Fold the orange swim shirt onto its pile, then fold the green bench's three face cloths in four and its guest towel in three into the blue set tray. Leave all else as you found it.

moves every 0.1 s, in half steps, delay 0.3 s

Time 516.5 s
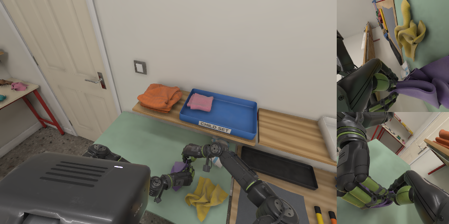C542 R520699372484598508413482545000t515537626i522551626m503549627r488547621l472549610e578645291 L521704359535538586407500538000t513457625i522450626m504451625r488450621l472451609e414664355

hold
L497500496t504482493
Lt504480492i498511495m500506497
hold
hold
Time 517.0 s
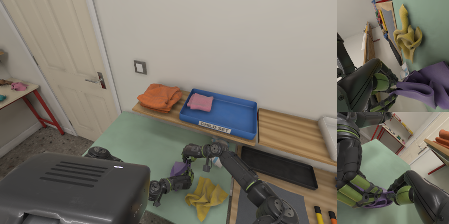C542 R520699372484598508413482545000t515537626i522551626m503549627r488547621l472549610e578645291 L520705357535537586407500537000t512456624i522452625m504450626r488450621l472451609e414666354

Lt505479491
Lr500501500
Lt505479491i498513494
L496498495497500501500
L493496492496500503500t504479491r500501500
L489496487495498502500
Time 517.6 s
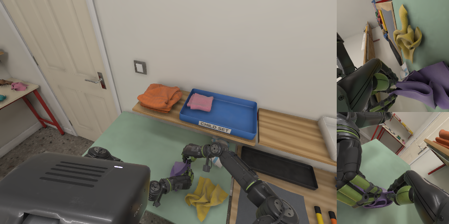C542 R520699372484598508413482545000t515537626i522551626m503549627r488547621l472549610e578645291 L520705357535537586407500537000t513454624i522451625m503450625r488451621l472451609e414666354

L484498484492498502500
L482498483491498504500i494509496m502508496r500501500
L484496484494498503500
L485496485494498503500i495510496
L488498489494496503500i498511495r500501499
